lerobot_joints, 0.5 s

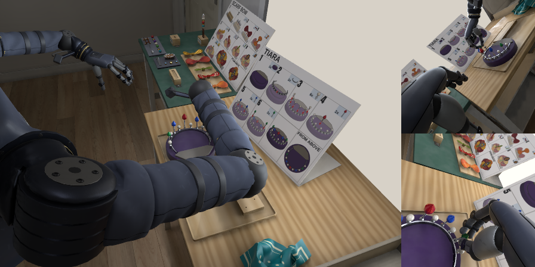R joints 63 16 -76 77 39 -59 41, 639 2 91, 3 -2 -100, 92 39 2, 4, tips 16 36 124, 24 56 125, 6 56 125, -10 43 56, -22 42 51. L joints 58 69 -72 75 142 -57 -86, 547 366 145, 15 -31 -94, -41 84 -35, 96, tips 15 12 123, 21 -106 124, 4 -106 125, -13 -107 122, -28 -104 102. Torso joints 772. Base. Camera 7 -477 738, 59 47 -66, 63 -78 1
{"right_j1.pos": 63.3, "right_j2.pos": 16.4, "right_j3.pos": -76.1, "right_j4.pos": 76.6, "right_j5.pos": 38.6, "right_j6.pos": -59.5, "right_j7.pos": 41.0, "right_grip.pos": 5, "right_thumb_x.pos": 15.5, "right_thumb_y.pos": 36.4, "right_thumb_z.pos": 123.6, "right_index_x.pos": 23.6, "right_index_y.pos": 55.7, "right_index_z.pos": 124.7, "right_middle_x.pos": 5.6, "right_middle_y.pos": 55.9, "right_middle_z.pos": 124.5, "right_ring_x.pos": -10.1, "right_ring_y.pos": 42.6, "right_ring_z.pos": 56.0, "right_little_x.pos": -21.8, "right_little_y.pos": 41.6, "right_little_z.pos": 51.3, "left_j1.pos": 58.1, "left_j2.pos": 69.0, "left_j3.pos": -71.8, "left_j4.pos": 74.7, "left_j5.pos": 142.3, "left_j6.pos": -56.9, "left_j7.pos": -85.7, "left_grip.pos": 100, "left_thumb_x.pos": 15.0, "left_thumb_y.pos": 12.0, "left_thumb_z.pos": 123.1, "left_index_x.pos": 21.1, "left_index_y.pos": -105.7, "left_index_z.pos": 124.2, "left_middle_x.pos": 4.0, "left_middle_y.pos": -106.2, "left_middle_z.pos": 125.3, "left_ring_x.pos": -12.6, "left_ring_y.pos": -106.9, "left_ring_z.pos": 121.5, "left_little_x.pos": -28.2, "left_little_y.pos": -104.4, "left_little_z.pos": 102.2, "t1.pos": 771.7, "forward.pos": 0.0, "left.pos": 0.0, "turn_left.pos": 0.0}

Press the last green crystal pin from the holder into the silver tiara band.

{"right_j1.pos": 63.4, "right_j2.pos": 16.7, "right_j3.pos": -75.9, "right_j4.pos": 77.5, "right_j5.pos": 38.6, "right_j6.pos": -60.1, "right_j7.pos": 41.3, "right_grip.pos": 11, "right_thumb_x.pos": 15.4, "right_thumb_y.pos": 34.0, "right_thumb_z.pos": 123.8, "right_index_x.pos": 23.5, "right_index_y.pos": 59.0, "right_index_z.pos": 124.8, "right_middle_x.pos": 5.6, "right_middle_y.pos": 59.0, "right_middle_z.pos": 124.5, "right_ring_x.pos": -10.3, "right_ring_y.pos": 42.6, "right_ring_z.pos": 56.4, "right_little_x.pos": -21.4, "right_little_y.pos": 41.5, "right_little_z.pos": 51.8, "left_j1.pos": 58.1, "left_j2.pos": 69.1, "left_j3.pos": -71.8, "left_j4.pos": 74.8, "left_j5.pos": 142.3, "left_j6.pos": -56.9, "left_j7.pos": -85.7, "left_grip.pos": 100, "left_thumb_x.pos": 15.0, "left_thumb_y.pos": 11.9, "left_thumb_z.pos": 123.1, "left_index_x.pos": 21.1, "left_index_y.pos": -105.6, "left_index_z.pos": 124.2, "left_middle_x.pos": 4.0, "left_middle_y.pos": -106.2, "left_middle_z.pos": 125.3, "left_ring_x.pos": -12.6, "left_ring_y.pos": -106.9, "left_ring_z.pos": 121.5, "left_little_x.pos": -28.2, "left_little_y.pos": -104.3, "left_little_z.pos": 102.2, "t1.pos": 771.7, "forward.pos": 0.0, "left.pos": 0.0, "turn_left.pos": 0.0}
